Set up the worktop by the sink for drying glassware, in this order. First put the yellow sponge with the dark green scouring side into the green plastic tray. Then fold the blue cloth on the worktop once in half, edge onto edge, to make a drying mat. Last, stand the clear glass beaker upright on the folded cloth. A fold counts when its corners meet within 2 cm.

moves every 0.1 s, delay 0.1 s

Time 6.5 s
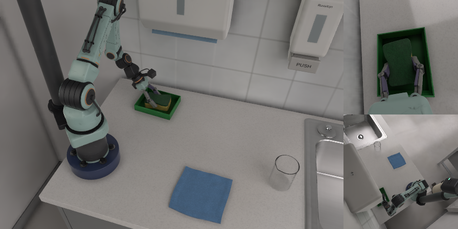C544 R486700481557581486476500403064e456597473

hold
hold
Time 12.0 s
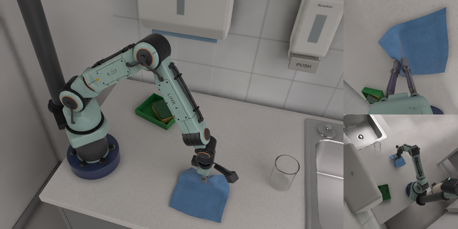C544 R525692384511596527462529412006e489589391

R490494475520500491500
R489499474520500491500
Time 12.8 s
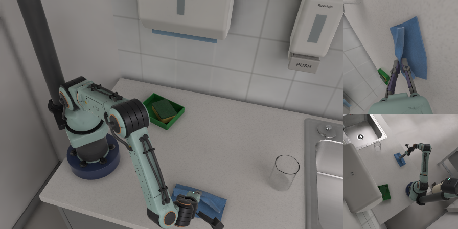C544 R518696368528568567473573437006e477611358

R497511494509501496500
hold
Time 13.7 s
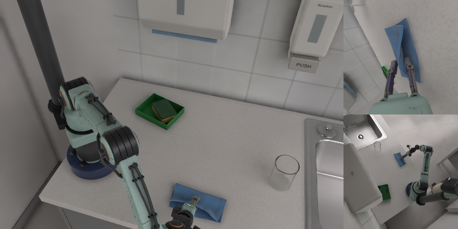C544 R518698366531562572475579444022e474618353

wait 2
R496498491
R493494482
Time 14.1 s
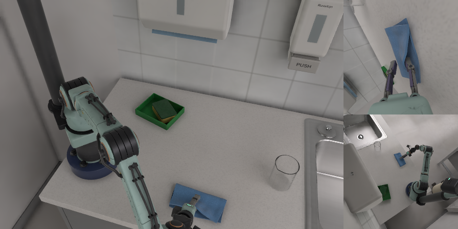C544 R518698366531562572475579444022e474618353

R494486477
R502477481498500500500
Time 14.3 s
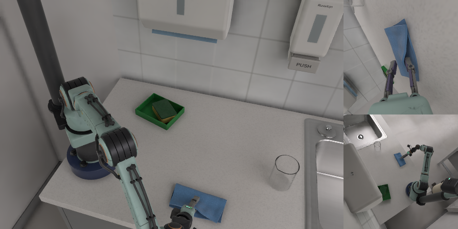C544 R516696362531562572475579444022e471618351

R520467493490500500500
R539462507482500499513
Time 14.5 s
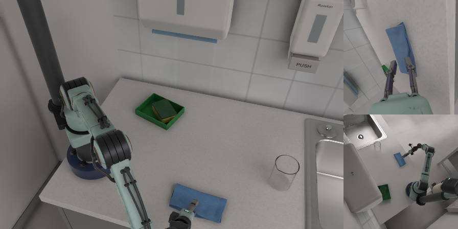C544 R517693359531563572475578443022e471615352

R553464519476500499500
R559469525474500499530
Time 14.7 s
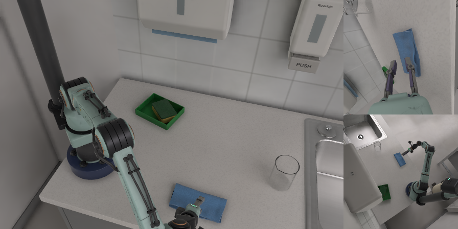C544 R524686361531571564476571434026e477605360

R562475528473500499500
R564479529473500499521
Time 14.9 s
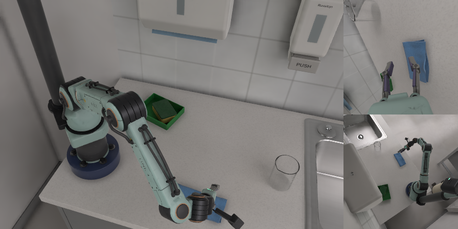C544 R535681365531580551476559423052e482597370

R565483530473501499500
R565485531473501499527
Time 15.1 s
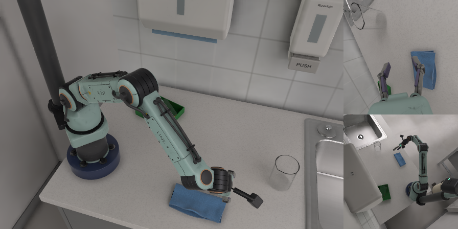C544 R546678370532587538476546414067e487594380

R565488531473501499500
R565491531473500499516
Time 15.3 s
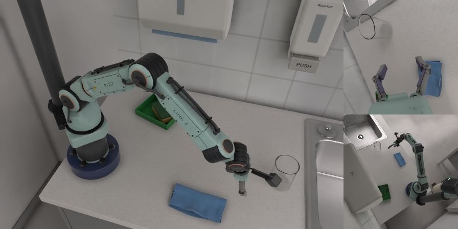C544 R558675375532592523476531408083e492594390

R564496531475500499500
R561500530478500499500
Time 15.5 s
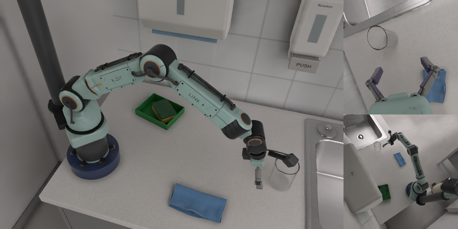C544 R569673381532594508476516404092e497597398

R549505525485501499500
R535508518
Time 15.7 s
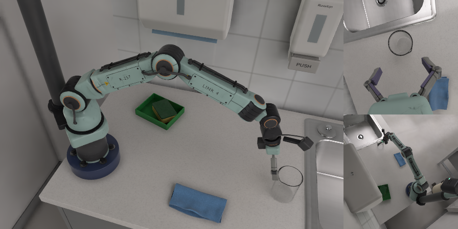C544 R582673387533594494476502403092e503605404

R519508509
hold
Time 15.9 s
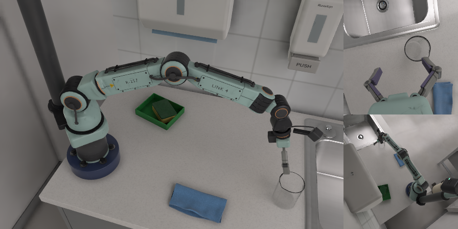C544 R585675389533594492475500403092e505611405

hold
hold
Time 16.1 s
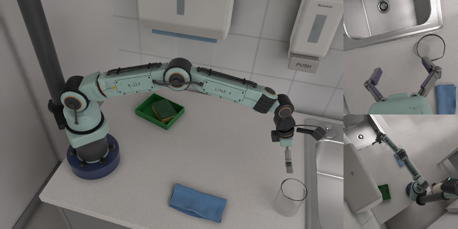C544 R587675389533594492475500403092e505612405

R500500500
R500499498
R500496490500500499500
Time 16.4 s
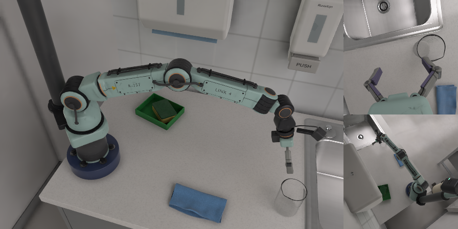C544 R587675389533594492475500403092e505612405

R499493479499501497500
R499494462499502495500
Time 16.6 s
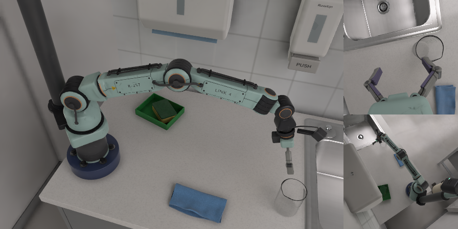C544 R586674386534594491475500403092e505611403

R498498451498503494500
R498504452499503495500
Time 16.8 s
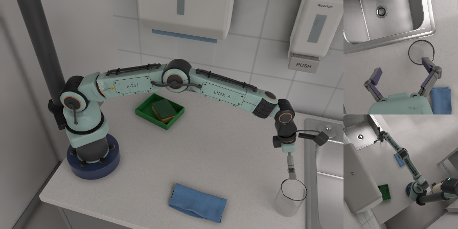C544 R586673378537592490474500404092e504611400

R498508464499502496500
R499507480
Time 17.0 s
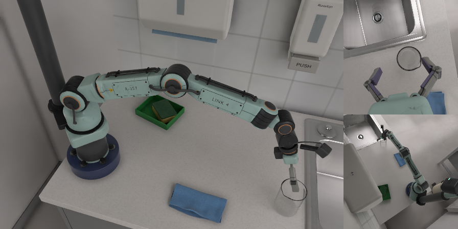C544 R586675371539591489472500404092e504612396

hold
hold
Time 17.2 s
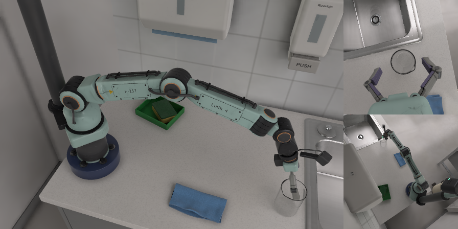C544 R586676369540591489472500404092e503612395

hold
R500508500
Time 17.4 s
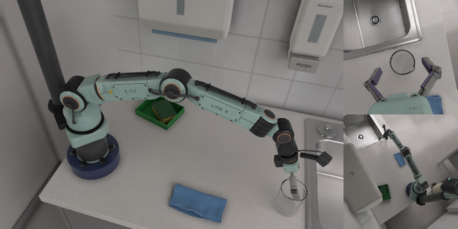C544 R586676369540591488472500404092e503612395

R501517499
R501525499
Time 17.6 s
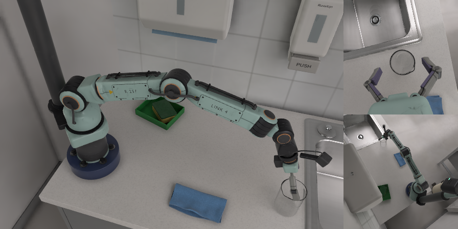C544 R586678369540591488472500404092e504613395

R501525499500501500496
R500523499
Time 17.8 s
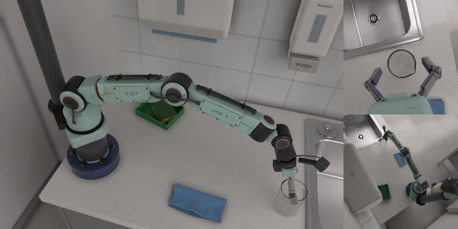C544 R586682368540591488472500404092e505616394

R500519500
R499512500
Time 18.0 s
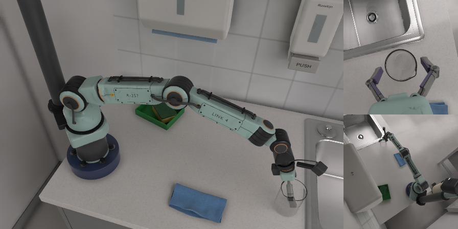C544 R586686368540591488471500404088e505618394

hold
R500501500
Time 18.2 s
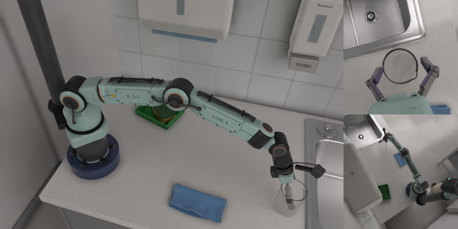C544 R586688368540591488471500404088e505619394

R501500500500499500460
R500500500500500500460
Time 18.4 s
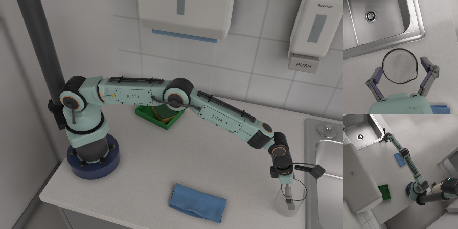C544 R586687368540591488471500404081e505619394

R500500500500500500460
R499501500500500500460
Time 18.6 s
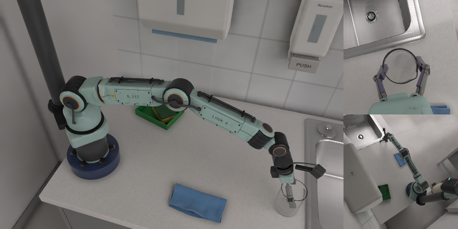C544 R586687368540591488471500404068e505619394

R500501500500500500490
R500501500500500500490
R500501500500500500490
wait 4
R493492500
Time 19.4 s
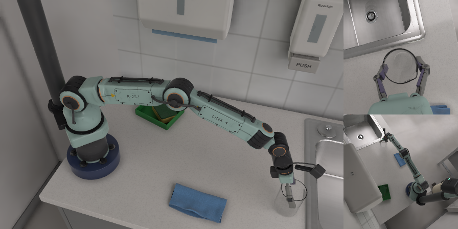C544 R586687368540591488471500404068e505619394

R483483500
R467475501
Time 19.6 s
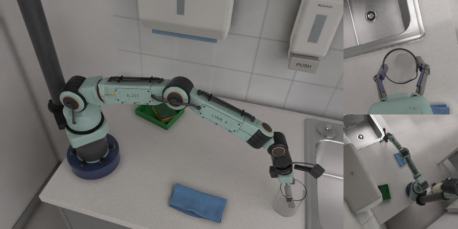C544 R584685368541591488472500404068e504614395

R452474501
R441478502
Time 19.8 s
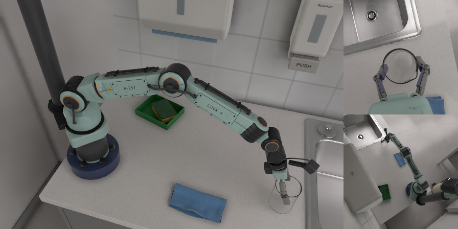C544 R576681368541590488472500404068e501604398

R436483502e470446516
R434488502
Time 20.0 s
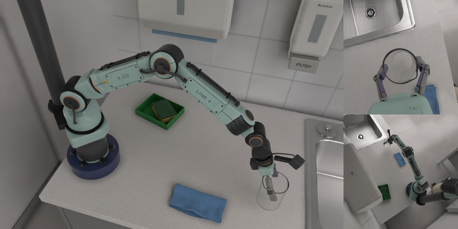C544 R565677369541590488471500404068e495593400

R434491501
R434495501500501501500
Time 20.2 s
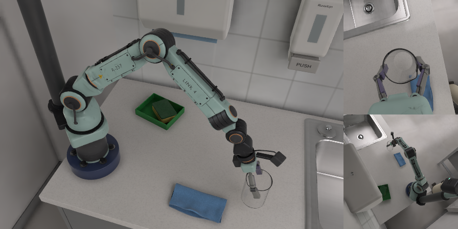C544 R553675369541590488471500404068e490586403

R434498502
R434501502
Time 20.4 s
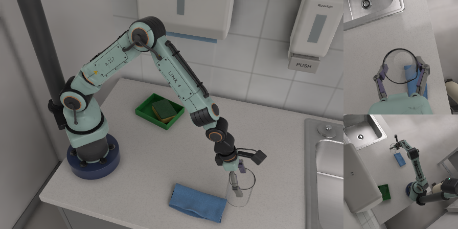C544 R542675370541591488471500404068e485580404

R436504501
R446508501
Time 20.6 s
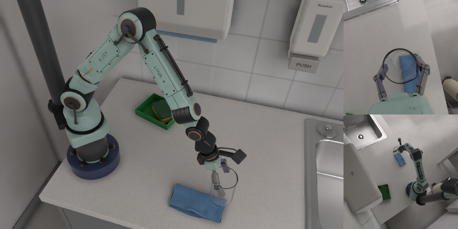C544 R530675370540591488471500404068e480576404

R460510500
R478508500
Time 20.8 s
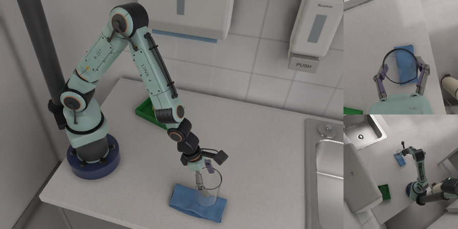C544 R522677370540591488471500404068e477575403

R490504500
hold
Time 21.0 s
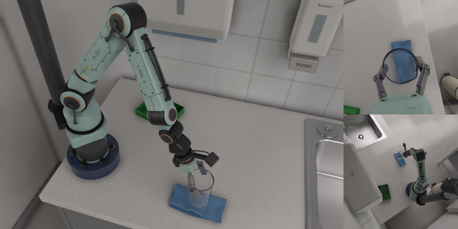C544 R520678370540591488471500404068e477575402

hold
hold
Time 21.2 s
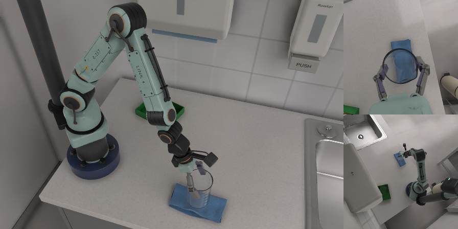C544 R520678370540591488471500404068e477575402

R500506500
R500512500
R500515500
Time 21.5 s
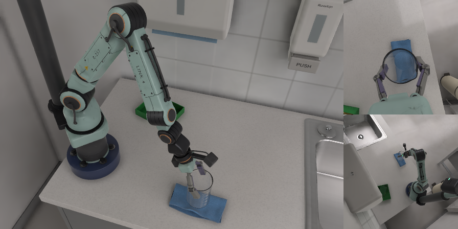C544 R520679370540591488471500404068e478576402

R500513500
R500511500
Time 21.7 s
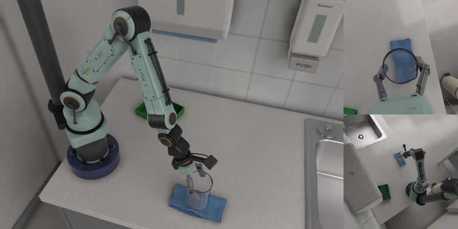C544 R520682370540591488471500404068e480577401

R500510500
hold
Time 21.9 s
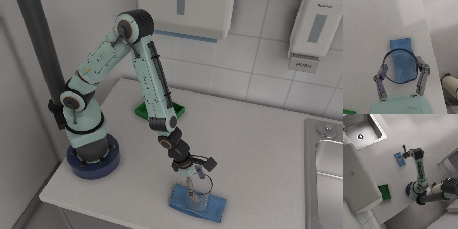C544 R520684370540591488471500404068e482579401

R500503500
hold
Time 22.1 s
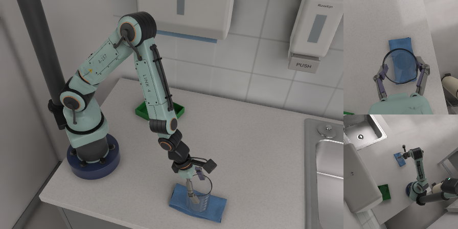C544 R520685370540591488471500404068e482579401

hold
R500501500500500500524
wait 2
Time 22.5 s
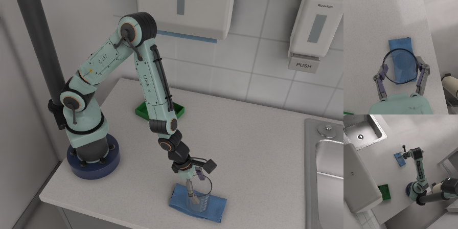C544 R520685370540591488471500404068e482579401

hold
hold
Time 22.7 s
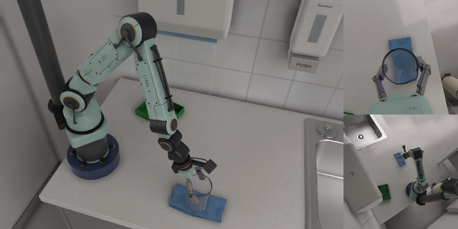C544 R520685370540591488471500404083e483579401

hold
R500495499
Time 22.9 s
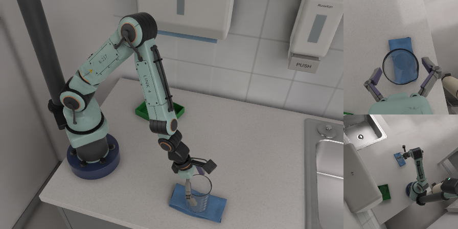C544 R520685370540591488471500404092e483579401

R500487499
R500475500
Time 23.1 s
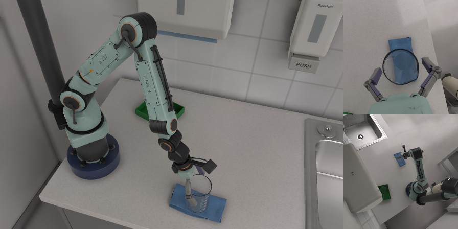C544 R520684370540591488471500404092e481578401

R500465500
R500456500
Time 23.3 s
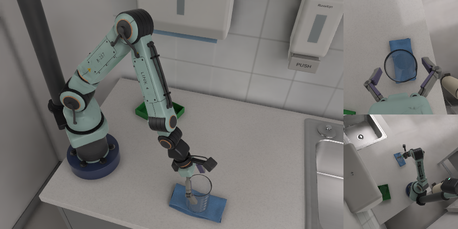C544 R520680370540591488471500404092e477575402

R500451500
R500454500
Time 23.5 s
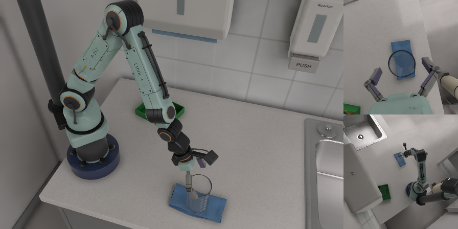C544 R520672370540591488471500404092e470570404

R501462500
R501475500
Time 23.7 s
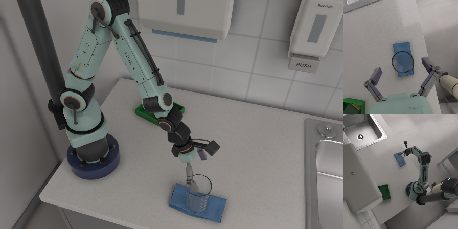C544 R520664370540591488471500404092e464567406

R500487500
hold
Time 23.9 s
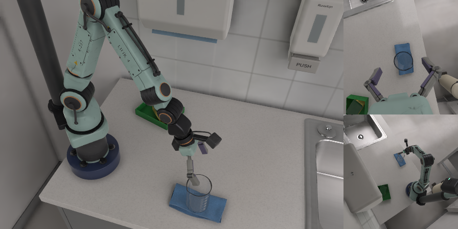C544 R520659370540591488471500404092e462566406

hold
hold
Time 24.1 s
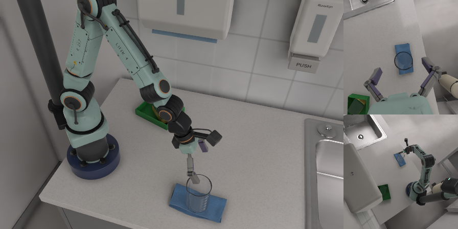C544 R520659370540591488471500404092e462566406

hold
hold
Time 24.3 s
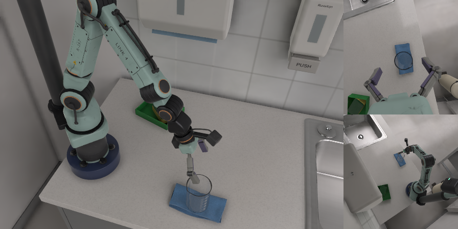C544 R520659370540591488471500404092e462566406

hold
hold
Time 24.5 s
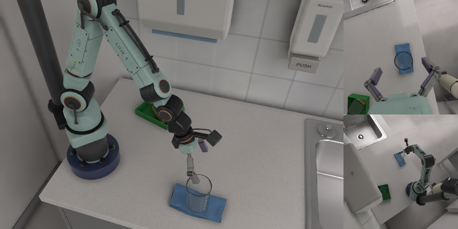C544 R520659370540591488471500404092e462566406

hold
hold
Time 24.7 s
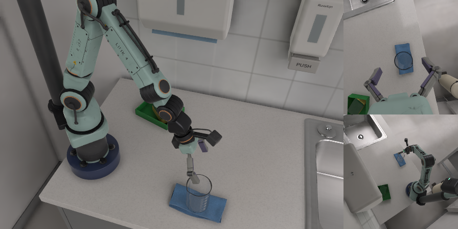C544 R520659370540591488471500404092e462566406

hold
hold
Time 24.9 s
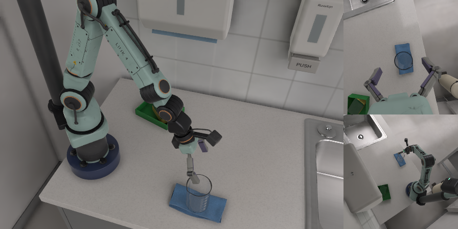C544 R520659370540591488471500404092e462566406

done
